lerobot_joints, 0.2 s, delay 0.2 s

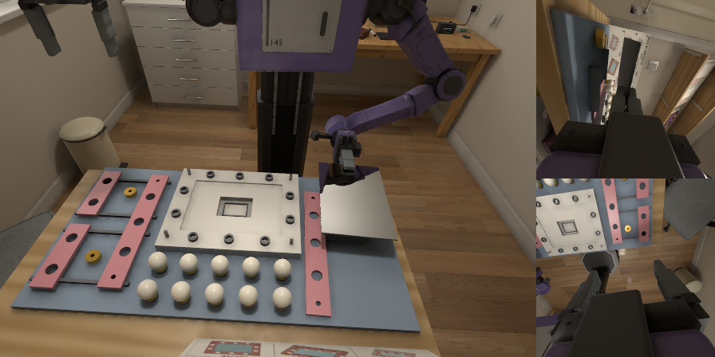R joints 170 -8 -36 104 38 -86 -14, 405 -425 1202, 0 0 -100, 0 -100 0, 94. L joints 18 52 92 122 129 -94 -131, 389 129 896, 99 -11 8, -8 1 100, 8. Torso joints 790. Base. Camera 942 -109 1398, -71 3 -70, 2 100 3
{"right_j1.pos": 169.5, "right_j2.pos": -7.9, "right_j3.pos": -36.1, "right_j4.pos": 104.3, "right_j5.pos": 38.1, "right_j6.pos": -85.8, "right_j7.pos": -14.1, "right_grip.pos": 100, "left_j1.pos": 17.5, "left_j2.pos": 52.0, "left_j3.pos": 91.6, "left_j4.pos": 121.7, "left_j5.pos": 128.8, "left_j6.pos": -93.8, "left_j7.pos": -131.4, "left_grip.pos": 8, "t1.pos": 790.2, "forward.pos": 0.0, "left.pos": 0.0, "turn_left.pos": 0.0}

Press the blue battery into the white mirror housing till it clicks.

{"right_j1.pos": 169.6, "right_j2.pos": -7.9, "right_j3.pos": -36.2, "right_j4.pos": 104.3, "right_j5.pos": 38.0, "right_j6.pos": -85.7, "right_j7.pos": -14.2, "right_grip.pos": 100, "left_j1.pos": 19.9, "left_j2.pos": 77.7, "left_j3.pos": 85.1, "left_j4.pos": 131.6, "left_j5.pos": 112.8, "left_j6.pos": -85.9, "left_j7.pos": -115.6, "left_grip.pos": 0, "t1.pos": 790.3, "forward.pos": 0.1, "left.pos": 0.0, "turn_left.pos": 0.0}
